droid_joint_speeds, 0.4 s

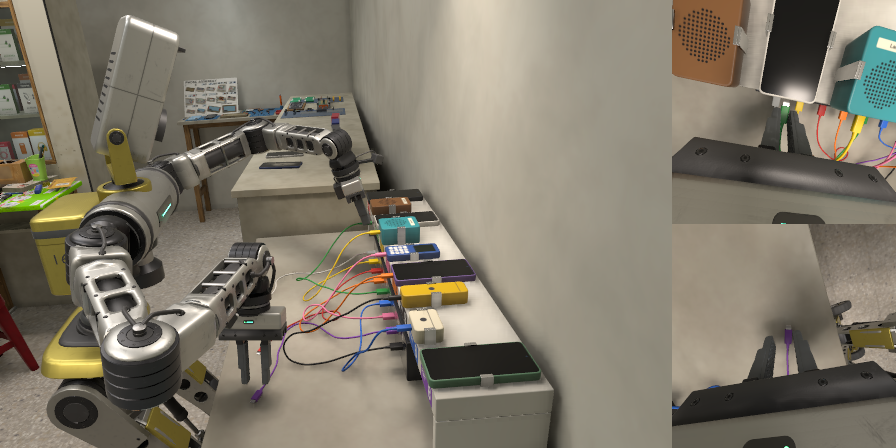R joints 78 66 -84 138 80 -105 172, 286 -269 50, -5 -25 -97, -98 18 0, 26. L joints 106 37 -99 88 89 -79 48, 553 175 155, 30 -1 -95, -6 -100 -1, 11. Torso joints 330. Base. Camera 393 -988 610, 7 93 -37, 99 -10 -6

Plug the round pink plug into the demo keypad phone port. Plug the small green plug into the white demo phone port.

[0.00, 0.00, 0.00, 0.00, 0.00, 0.00, 0.00, 0.77, -0.01, -0.01, 0.01, -0.04, 0.01, 0.00, -0.01, 1.00, 0.000, 0.000, 0.000, 0.000]
